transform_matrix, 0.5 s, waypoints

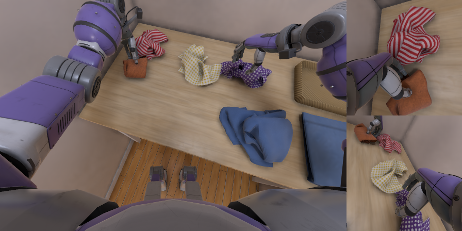R 488 -262 931, -1 0 -100, 87 50 0, 55, tips 15 12 124, 21 82 125, 4 82 125, -13 83 122. L 604 179 841, -51 -15 -85, -82 -23 53, 38, tips 16 -20 124, 21 -73 126, 4 -72 125, -12 -70 121. Base. Head 0 69. Camera 139 0 1297, 36 0 -93, 0 -100 0
right matrix: -0.499 0.867 -0.006 0.488 0.867 0.499 0.002 -0.262 0.004 -0.004 -1.000 0.931; gripper: 0.055; thumb: 0.015 0.012 0.124; index: 0.021 0.082 0.125; middle: 0.004 0.082 0.125; ring: -0.013 0.083 0.122
left matrix: 0.271 -0.816 -0.511 0.604 -0.963 -0.228 -0.146 0.179 0.003 0.531 -0.847 0.841; gripper: 0.038; thumb: 0.016 -0.020 0.124; index: 0.021 -0.073 0.126; middle: 0.004 -0.072 0.125; ring: -0.012 -0.070 0.121
base: 0.000 0.000 0.000
head: -0.001 1.199

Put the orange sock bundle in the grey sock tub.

right matrix: -0.499 0.867 -0.006 0.487 0.867 0.499 0.002 -0.261 0.004 -0.004 -1.000 0.930; middle: 0.004 0.083 0.125
left matrix: 0.271 -0.819 -0.506 0.609 -0.963 -0.228 -0.146 0.180 0.004 0.526 -0.850 0.852; gripper: 0.056; thumb: 0.015 -0.010 0.124; index: 0.021 -0.083 0.125; middle: 0.004 -0.083 0.125; ring: -0.013 -0.084 0.122
head: 0.000 1.198
